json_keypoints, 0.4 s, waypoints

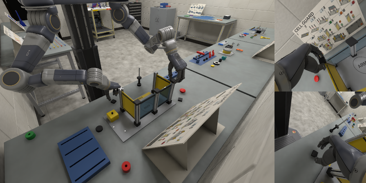R 316 -42 50, 0 0 -100, -39 92 0, 38, tips 15 20 125, 24 73 126, 6 73 125, -10 41 66, -21 39 60. L 553 223 184, 0 -1 -100, -100 4 0, 21, tips 15 -29 124, 24 -65 125, 7 -65 125, -10 -42 56, -22 -42 51. Base. Camera 875 -306 568, -60 50 -63, 64 77 0
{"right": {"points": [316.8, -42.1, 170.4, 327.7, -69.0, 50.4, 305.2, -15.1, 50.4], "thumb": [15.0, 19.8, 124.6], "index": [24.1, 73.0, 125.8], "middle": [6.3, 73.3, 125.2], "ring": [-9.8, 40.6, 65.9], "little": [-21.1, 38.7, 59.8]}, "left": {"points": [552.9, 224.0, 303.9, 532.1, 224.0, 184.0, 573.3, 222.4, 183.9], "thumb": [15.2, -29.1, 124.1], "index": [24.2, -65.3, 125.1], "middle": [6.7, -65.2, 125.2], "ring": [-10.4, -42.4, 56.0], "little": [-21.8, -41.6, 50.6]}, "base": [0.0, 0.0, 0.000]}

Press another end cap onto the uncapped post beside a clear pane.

{"right": {"points": [317.2, -42.0, 165.7, 328.2, -69.0, 45.6, 305.6, -15.0, 45.7], "thumb": [15.1, 19.6, 124.6], "middle": [6.3, 73.2, 125.1], "ring": [-9.9, 40.9, 66.0], "little": [-20.8, 38.7, 59.8]}, "left": {"points": [553.0, 223.6, 299.6, 539.9, 223.3, 179.6, 566.0, 222.3, 179.6], "thumb": [17.0, -50.6, 117.3], "index": [22.7, -54.8, 122.2], "middle": [5.5, -53.4, 120.4], "ring": [-10.6, -42.6, 55.7], "little": [-21.4, -41.6, 50.6]}}
